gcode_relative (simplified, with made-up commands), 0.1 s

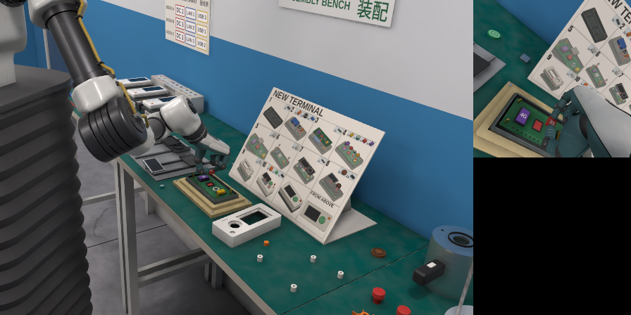R 288 -440 63, 0 0 -100, 74 -67 0, 4, tips 18 32 107, 18 59 108, 7 45 63, -10 43 56, -22 42 50. Base. Camera -791 -803 625, 88 24 -41, 29 -96 5

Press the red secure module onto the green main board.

G91 G1 X0.8 Y0.9 Z-1.9 A-0.2 B0.1 C0.6 S0.0
